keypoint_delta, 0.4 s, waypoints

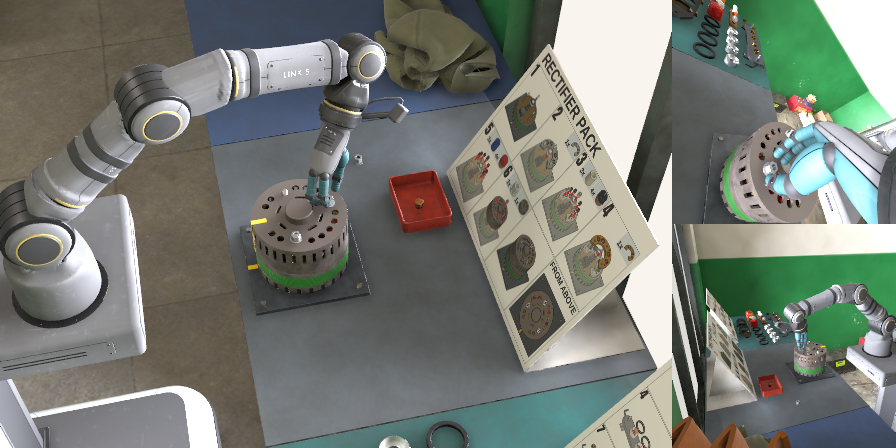R -34 1136 1026, -1 100 0, -55 0 -84, 21, tips 13 23 104, 20 56 105, 6 57 105. Base. Camera 1279, -2 76 65, 100 2 0

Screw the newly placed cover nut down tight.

R499498500466499508537499490t500499500i500500500
